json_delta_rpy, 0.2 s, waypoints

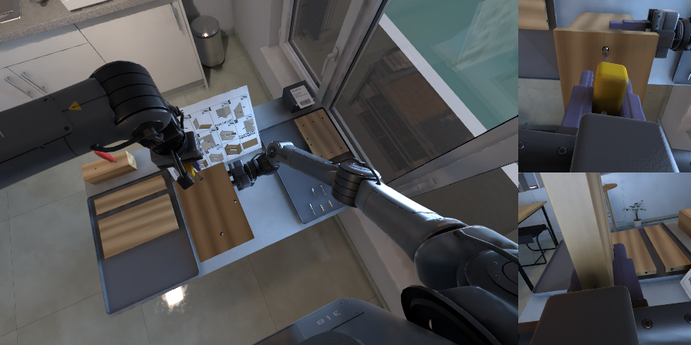R 466 39 207, 0 100 1, 100 0 0, 20. L 463 59 427, 0 0 -100, -14 -99 0, 26. Base. Camera 209 -21 959, 30 -13 -94, -40 -92 0

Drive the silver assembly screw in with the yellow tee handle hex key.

{"right": {"position": {"x": 0.6, "y": 0.4, "z": 0.0}, "rotation": {"roll": -0.2, "pitch": 0.5, "yaw": -0.1}, "grip": 0.00}, "left": {"position": {"x": 1.8, "y": -0.8, "z": 0.0}, "rotation": {"roll": 0.0, "pitch": 0.0, "yaw": 2.5}, "grip": 0.00}, "base": {"forward": -0.1, "left": -0.1, "turn_left": 0.0}}
